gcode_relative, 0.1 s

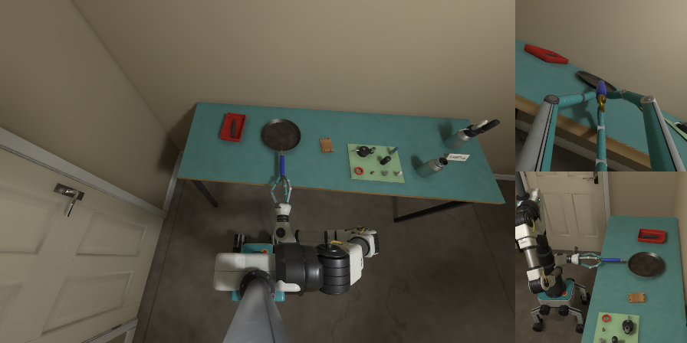R 452 -135 902, 100 -3 0, -3 -100 -5, 24, tips 0 -19 200, 16 9 199, -16 9 200. Base. Camera 46 -7 1904, 41 1 -91, 1 -100 0

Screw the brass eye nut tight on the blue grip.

G91 G1 X0.0 Y-0.2 Z-0.6 A-0.8 B0.1 C-0.1 S24.1
